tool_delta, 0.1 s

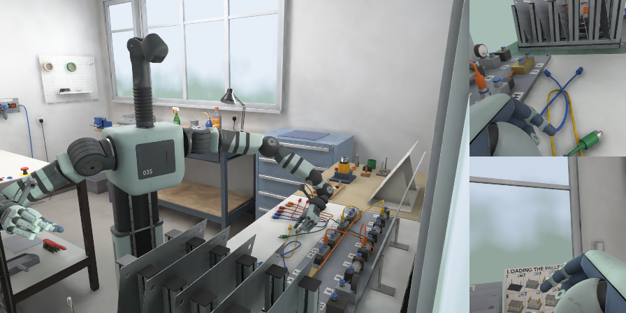R -378 311 620, 91 41 1, 22 -46 -86, 17, tips 13 19 105, 13 60 105, 5 37 62, -8 34 55. L 240 593 1167, -68 73 -2, -1 2 100, 16, tips 12 -19 104, 13 -59 105, 6 -37 62, -8 -34 55. Base. Camera 632, 0 25 97, 100 1 0

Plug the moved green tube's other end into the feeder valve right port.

R500500500500500500499t500500500i500500500m500499500r500500499 L510496515505500494495t500495500i500504500m500500500r500500500 B500500500
